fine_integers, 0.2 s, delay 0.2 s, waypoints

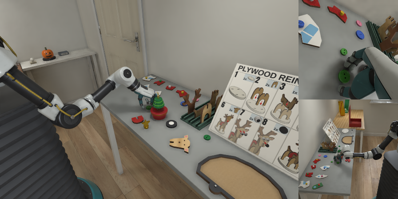R 524 -394 797, 0 -1 -100, 62 -79 1, 44, tips 15 17 124, 24 76 125, 6 76 126, -10 40 66, -21 39 59. Base. Camera -139 -858 1297, 72 49 -50, 53 -85 -8
52370,-39350,79689,29637,10198,5,4422,1484,1694,12425,2361,7612,12524,649,7622,12552,-975,4018,6593,-2099,3917,5950,0,0,0

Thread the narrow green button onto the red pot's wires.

52374,-39310,79306,29700,10252,22,4134,1511,2208,12421,2360,7366,12523,647,7376,12548,-979,4022,6509,-2072,3921,5961,-13,70,12
